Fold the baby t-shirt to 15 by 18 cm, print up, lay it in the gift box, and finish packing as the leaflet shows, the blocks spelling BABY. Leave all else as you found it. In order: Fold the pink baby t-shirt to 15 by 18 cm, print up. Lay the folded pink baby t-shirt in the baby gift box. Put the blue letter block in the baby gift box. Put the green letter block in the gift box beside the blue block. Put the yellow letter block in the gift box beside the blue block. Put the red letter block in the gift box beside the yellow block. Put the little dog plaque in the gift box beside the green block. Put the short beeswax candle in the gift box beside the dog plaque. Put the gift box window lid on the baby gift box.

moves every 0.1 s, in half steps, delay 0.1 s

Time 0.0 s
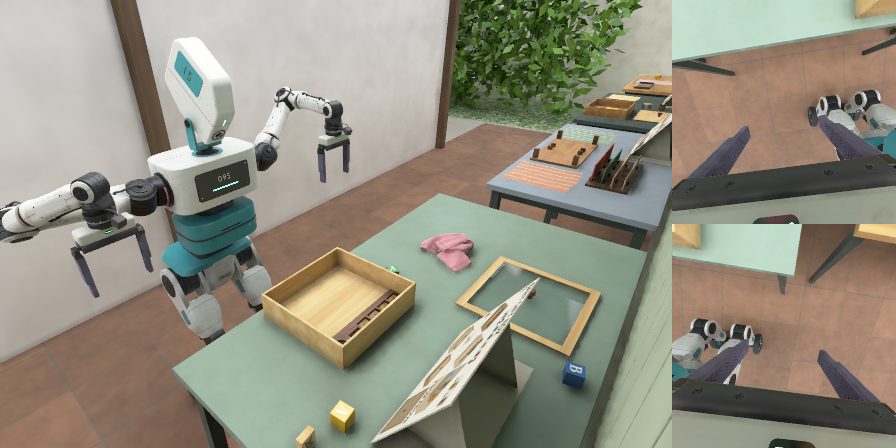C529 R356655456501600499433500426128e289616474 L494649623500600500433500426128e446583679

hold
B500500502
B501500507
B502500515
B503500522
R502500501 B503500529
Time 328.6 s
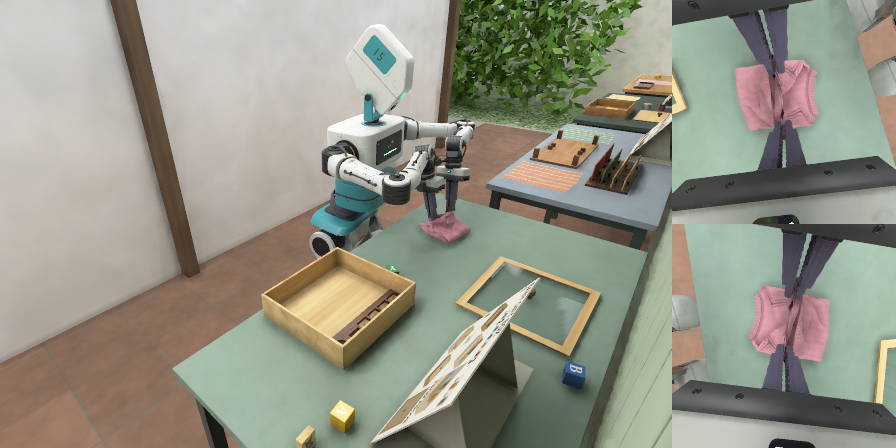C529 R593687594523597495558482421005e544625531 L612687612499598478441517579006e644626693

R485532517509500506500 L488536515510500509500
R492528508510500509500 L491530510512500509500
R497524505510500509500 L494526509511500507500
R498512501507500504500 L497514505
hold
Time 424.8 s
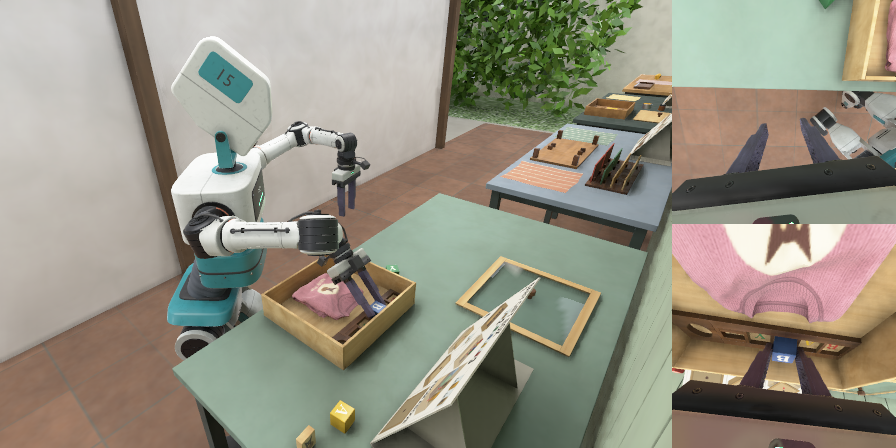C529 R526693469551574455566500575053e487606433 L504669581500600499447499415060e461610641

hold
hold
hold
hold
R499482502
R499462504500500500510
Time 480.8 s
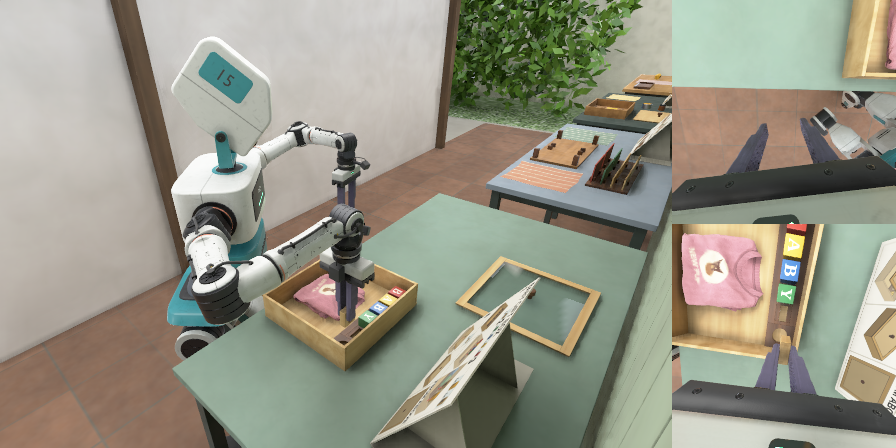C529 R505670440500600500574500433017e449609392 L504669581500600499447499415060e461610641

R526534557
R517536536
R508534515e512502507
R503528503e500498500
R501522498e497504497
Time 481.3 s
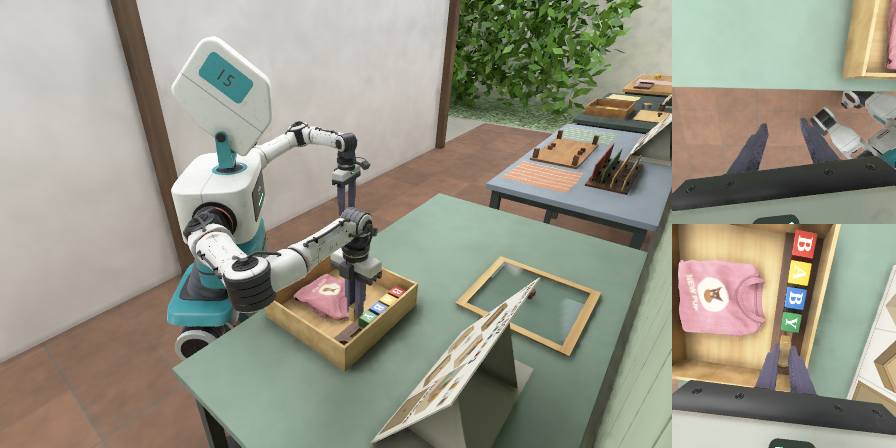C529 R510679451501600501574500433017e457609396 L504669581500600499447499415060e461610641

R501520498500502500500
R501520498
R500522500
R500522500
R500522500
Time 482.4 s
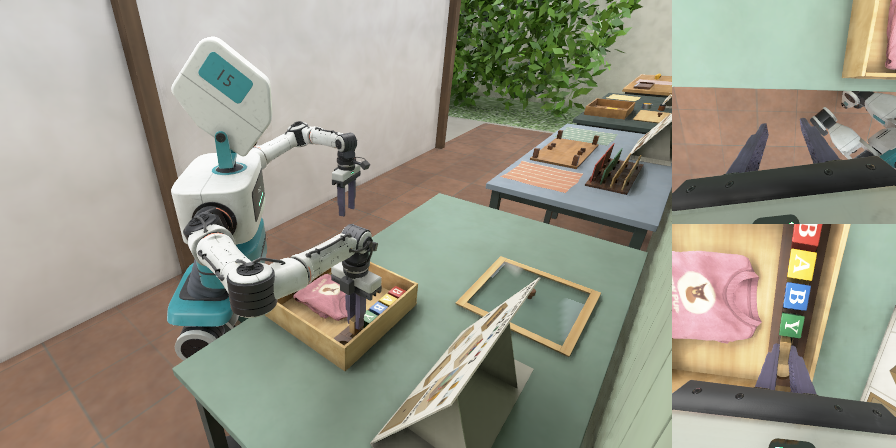C529 R510689450501600501574500432017e457612396 L504669581500600499447499415060e461610641

R501502498
R502504494
R502504494
R502504494
R502504494
R501504496
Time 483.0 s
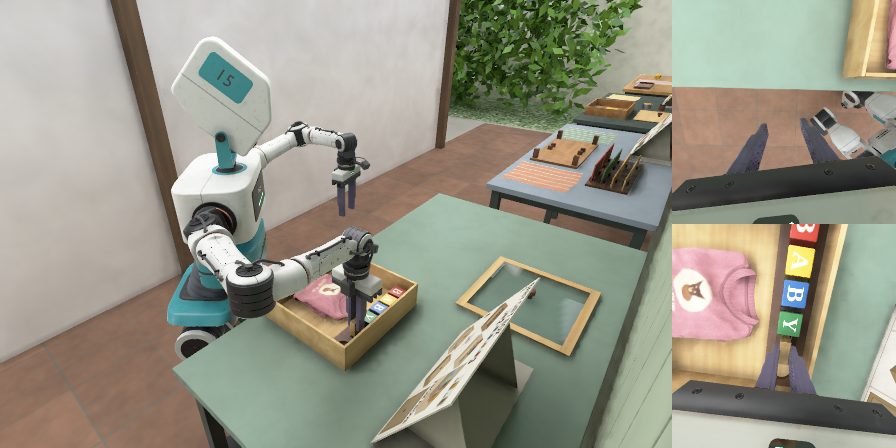C529 R510690449501600501574500432017e457613395 L504669581500600499447499415060e461610641

hold
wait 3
R500502500
R500504500
R500506500
R500504500
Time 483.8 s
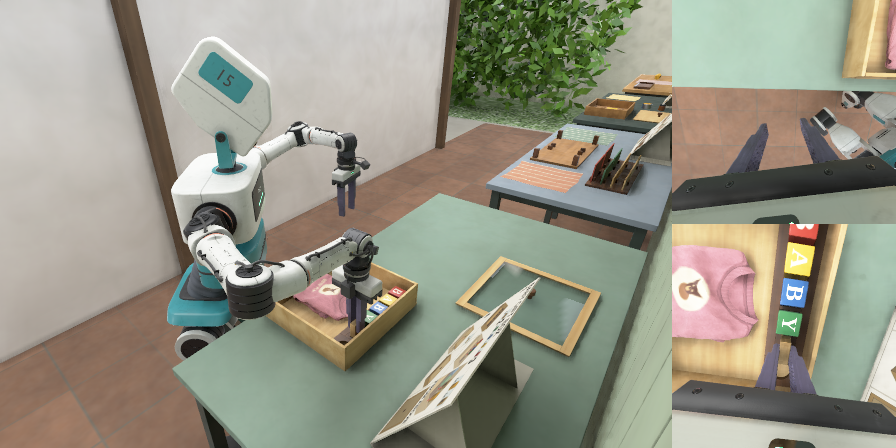C529 R510691449501600501574500432017e457613395 L504669581500600499447499415060e461610641

R500504500
R500506500
R500506500
R500504500
R500504500
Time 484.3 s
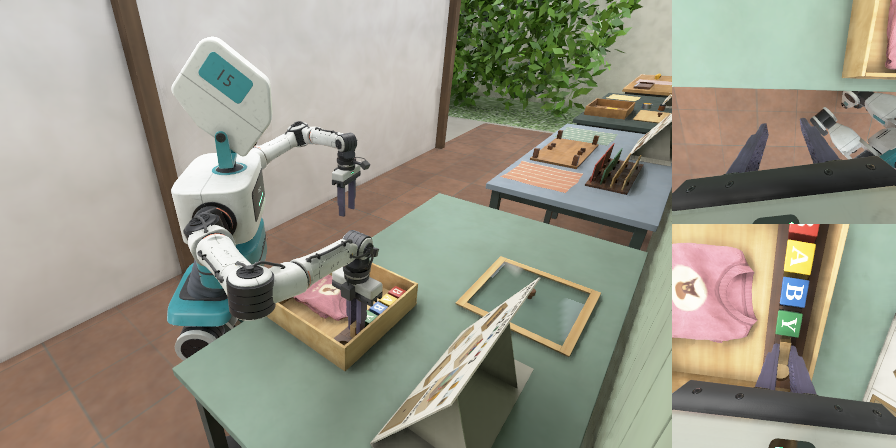C529 R510692449501600501574500432017e457614395 L504669581500600499447499415060e461610641

R500504500
R500504500
R500504500
R500506500
R498506499
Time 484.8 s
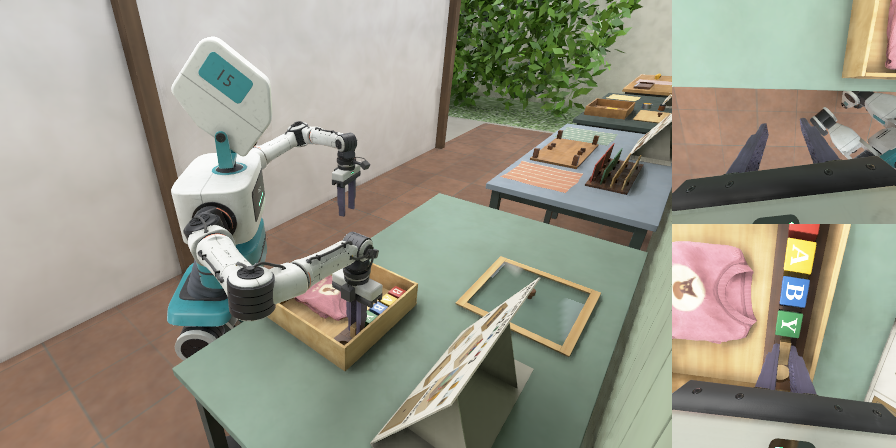C529 R510693449501600501574500432017e457614395 L504669581500600499447499415060e461610641

R500500500
hold
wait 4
R500500500500500500515
R500500500500500500510
hold
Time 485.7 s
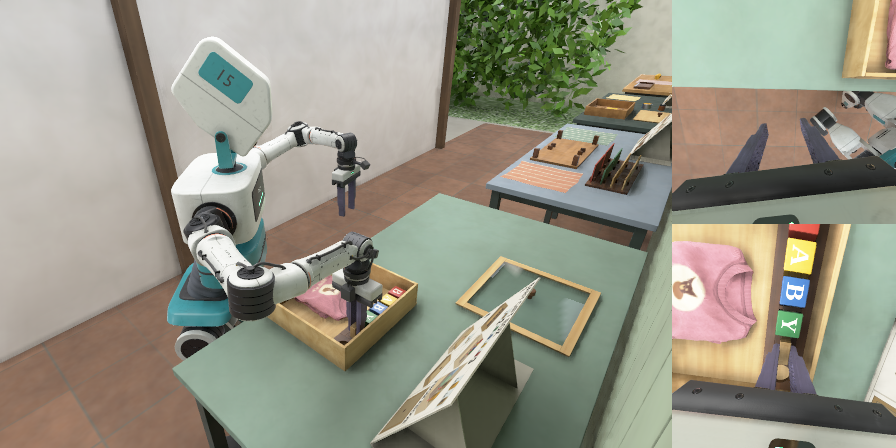C529 R510693449501600501574500432017e457614395 L504669581500600499447499415060e461610641

hold
hold
hold
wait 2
R500482500
R500462500
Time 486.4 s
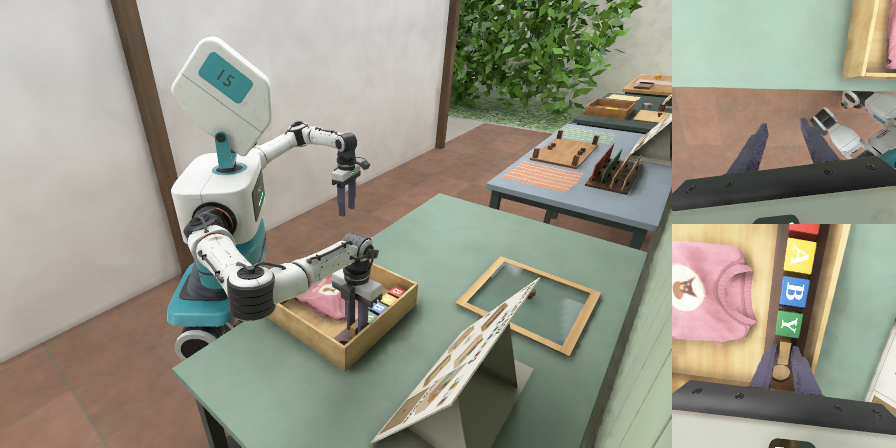C529 R510691448501600501574500432027e457614395 L504669581500600499447499415060e461610641

R500440500
R499426496
R497426489
R496438476
R490464452500502500500
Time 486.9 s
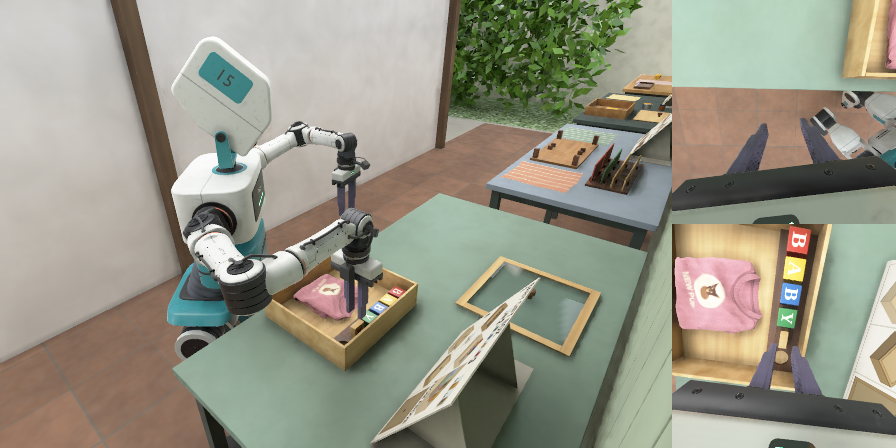C529 R510673446501600501574500432027e454610394 L504669581500600499447499415060e461610641

R481486431500504500533
R478494420500504500500
R479494418500504500500
R481496418498506501500
R481496418
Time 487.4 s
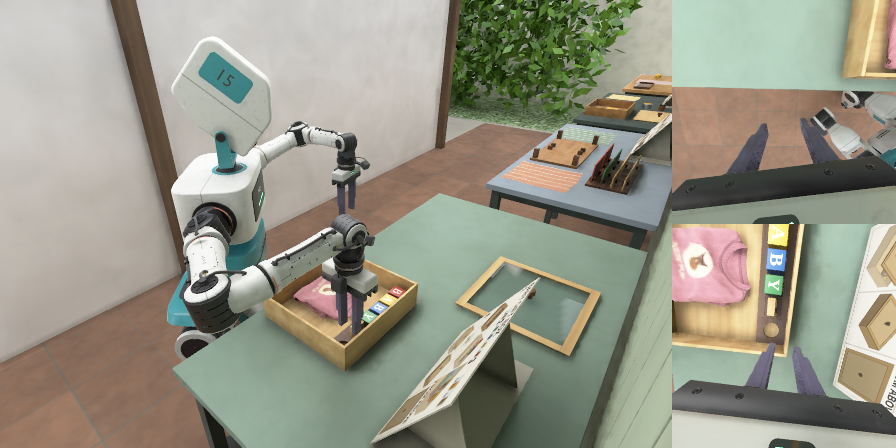C529 R504670424501600501571500429055e438615387 L504669581500600499447499415060e461610641

R479496418500504500500
R479498418500506500500
R479498418
R481498418498504499500
R489502418498504499500
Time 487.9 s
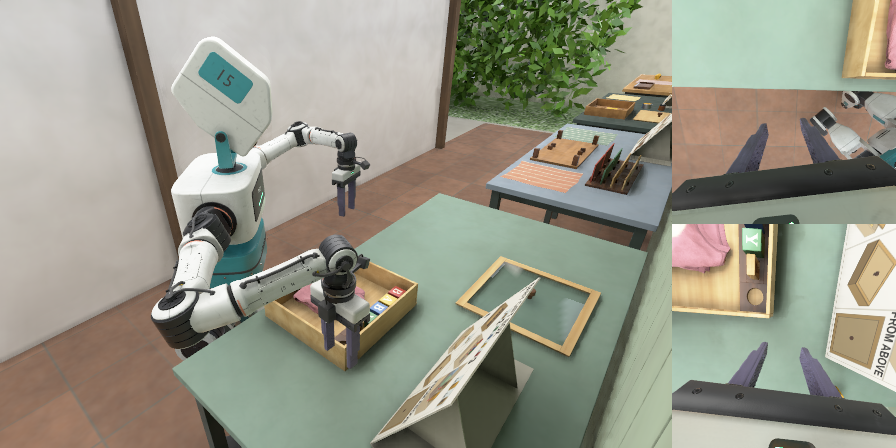C529 R498670401502600501568500427060e425619384 L504669581500600499447499415060e461610641

R498506417498504501505
R506506417498504501500
R508506415498504499500
R508506417498504499497
R506506417498506499500
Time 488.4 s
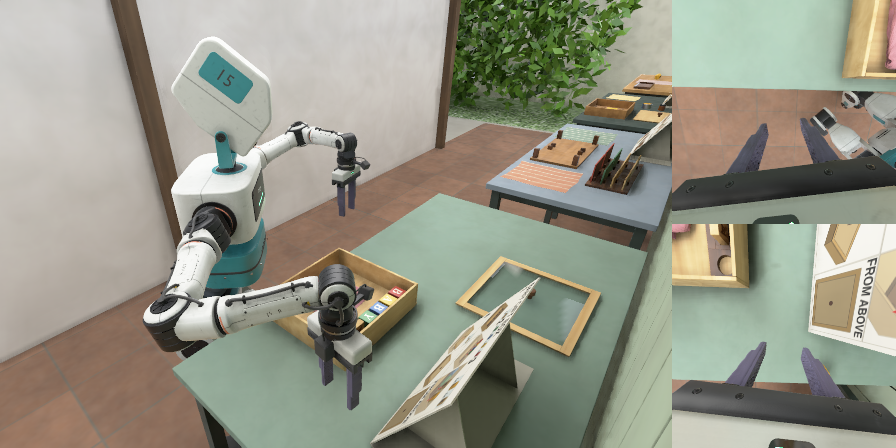C529 R499671377501600501565500424065e424620384 L504669581500600499447499415060e461610641

R508504417
R508506415498504499500
R510508418498504499500
R511512422498504499500e531484506 Le498500499
R510524430
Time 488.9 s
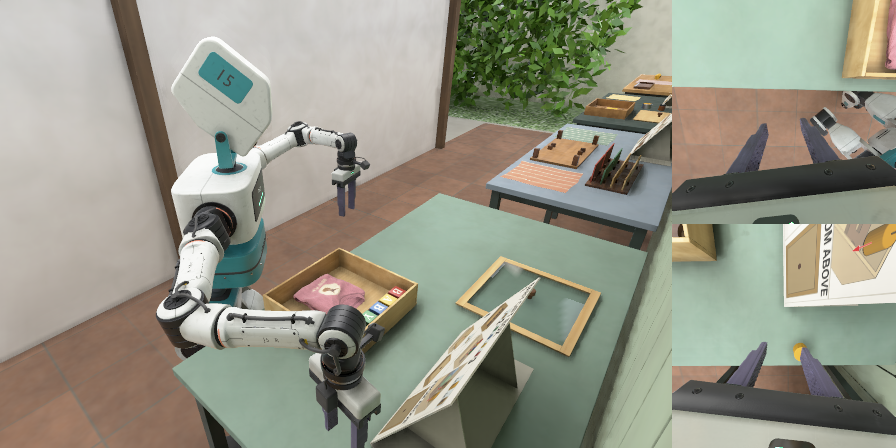C529 R500674355500600502562501421062e432617385 L504669581500600499447499415060e461610641

R512536439497502497500
R510542455
R508536471
R506522487
hold
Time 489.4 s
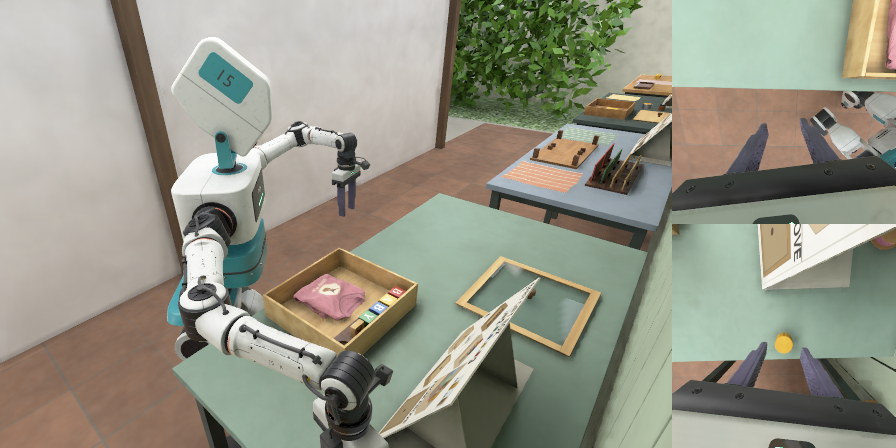C529 R502683344501600501561500421062e438617387 L504669581500600499447499415060e461610641

hold
hold
R499506498500500500494
R498514499
R496522499499502502500
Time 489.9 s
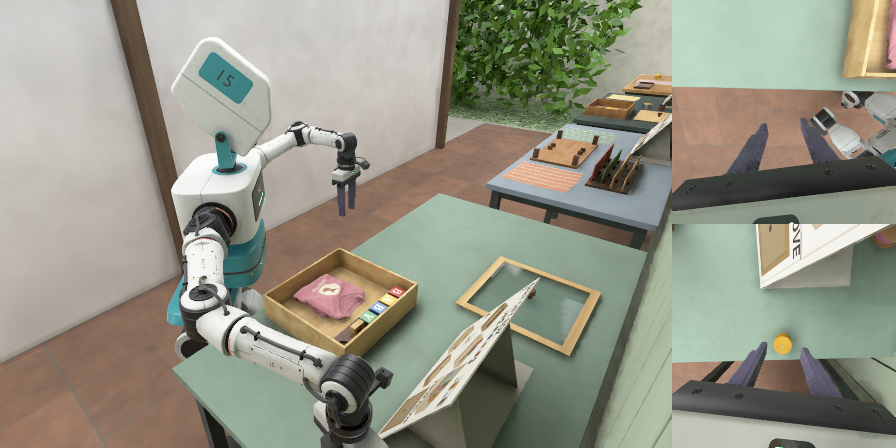C529 R502684344502600500561499421056e438618386 L504669581500600499447499415060e461610641

R494526498499502502496
R496528499
R498530499
R500532500
R500532500
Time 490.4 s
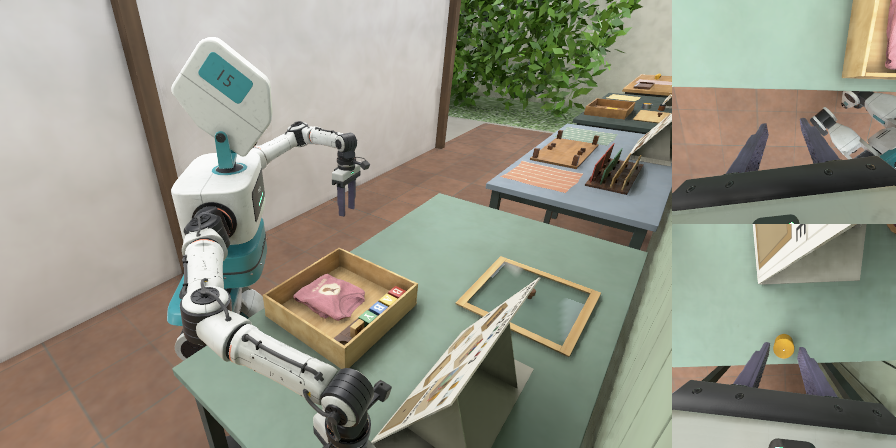C529 R501692343501600500561500420052e438619386 L504669581500600499447499415060e461610641

R500526500
R498516501
R500508500
R500502500
hold
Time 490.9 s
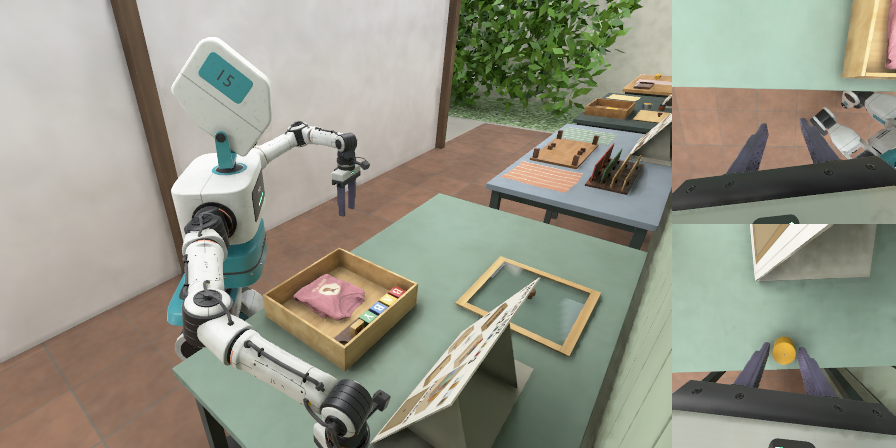C529 R501697344501600500561500420052e438620386 L504669581500600499447499415060e461610641

R500500500500500500493
R500500500
hold
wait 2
R500500500500500500493
hold
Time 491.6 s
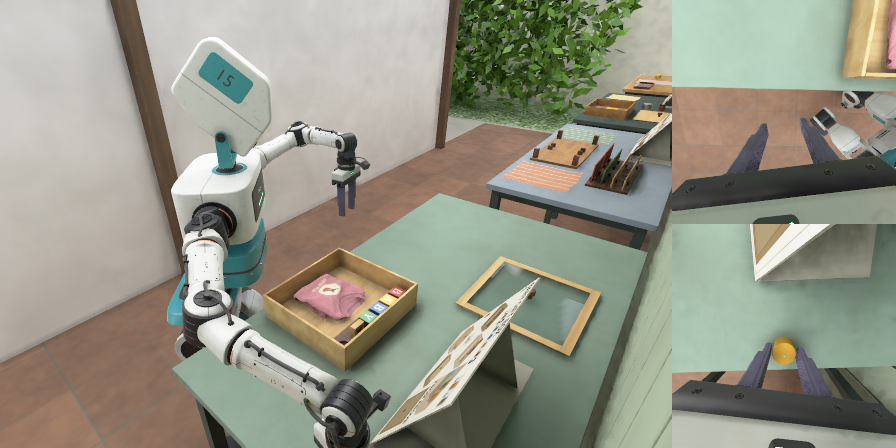C529 R501697344501600500561500420039e438620386 L504669581500600499447499415060e461610641

R500500500500500500493
hold
R500500500500500500493
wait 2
R498480501
R497458505
R494436509
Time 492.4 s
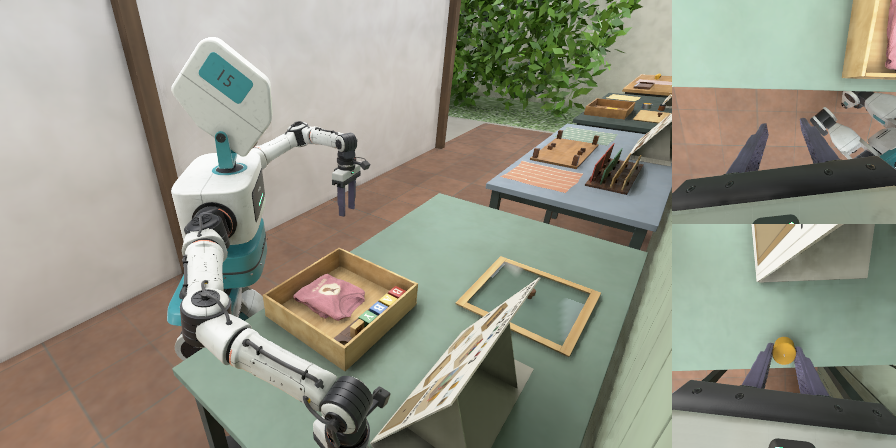C529 R501692344501600500561499421038e436620386 L504669581500600499447499415060e461610641

R491422512
R490424522
R490434537500498500500
R487454557500496500500
R482472574502494501500
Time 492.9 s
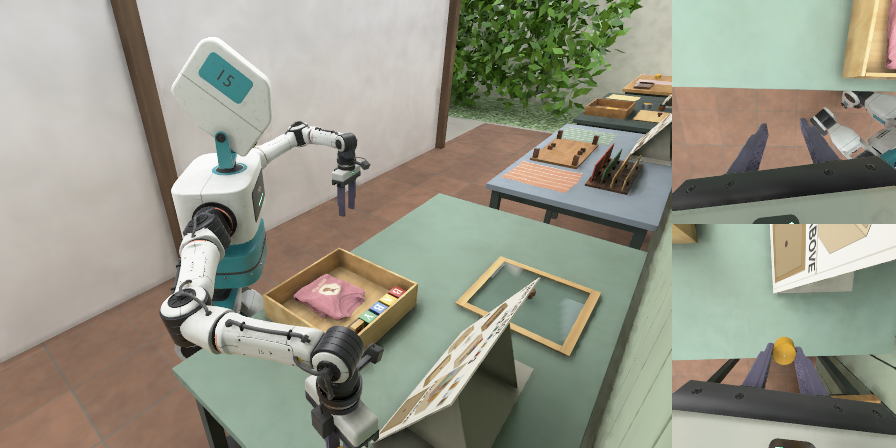C529 R498674353502600499562498421038e428619384 L504669581500600499447499415060e461610641

R482482582502494501500
R481486586504494501500
R481488586503494503500
R483488587503494503500
R489488588502494501500
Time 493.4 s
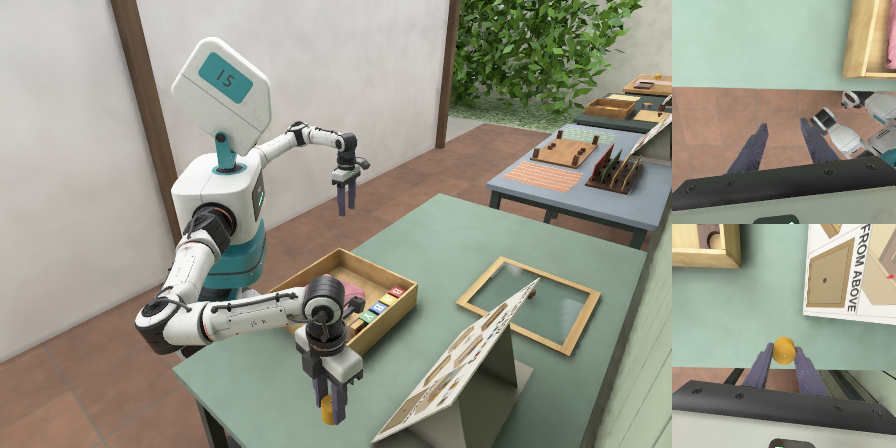C529 R493669376501600499566499425038e419621383 L504669581500600499447499415060e461610641

R495490588502494501500
R503496588
R511502590504496501500
R513504589504494501500
R513500589502494501500
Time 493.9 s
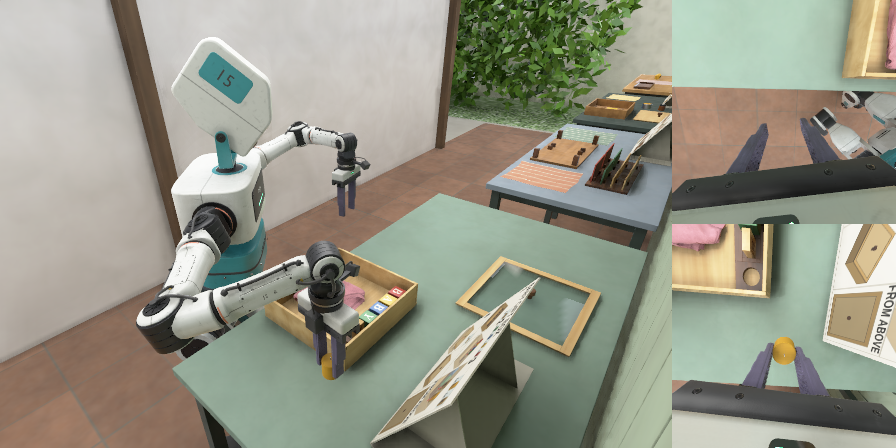C529 R494668400501600500570499428038e423620384 L504669581500600499447499415060e461610641

R513498589502494501500
R513498589502496501500e540478507 Le498500499
R514498587502496501500
R515500585501496498500
R514516580502496501500
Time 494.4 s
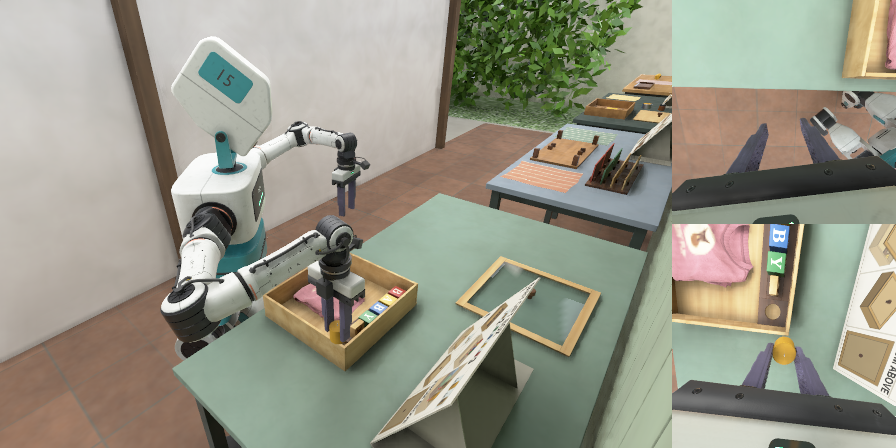C529 R498668425501600499573499431038e435615386 L504669581500600499447499415060e461610641

R512526572502496501500
R509534552
R504536530
R501532513
R499528502
